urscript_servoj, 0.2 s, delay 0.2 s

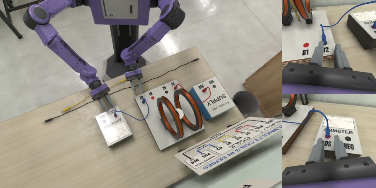R joints 114 27 40 100 -25 28 119, 653 -48 92, 76 53 -38, 63 -76 20, 28. L joints 121 4 37 116 11 97 105, 553 106 69, 90 26 -36, 21 -96 -18, 28. Torso joints 731. Base. Camera 966 84 1059, -37 3 -93, 0 100 4
servoj([1.9933, 0.4758, 0.6974, 1.7392, -0.4366, 0.4911, 2.0779]) # right
rq_move(178) # right
servoj([2.1040, 0.0697, 0.6494, 2.0275, 0.1871, 1.6923, 1.8329]) # left
rq_move(178) # left
set_torso([0.731])
set_base([0.000, 0.000, 0.0000])

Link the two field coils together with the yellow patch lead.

servoj([2.1140, 0.4521, 0.6120, 1.6692, -0.3596, 0.0610, 2.0814]) # right
servoj([2.1656, 0.2389, 0.7266, 2.0859, 0.3936, 1.3863, 1.5633]) # left
set_base([0.000, 0.000, -0.0005])
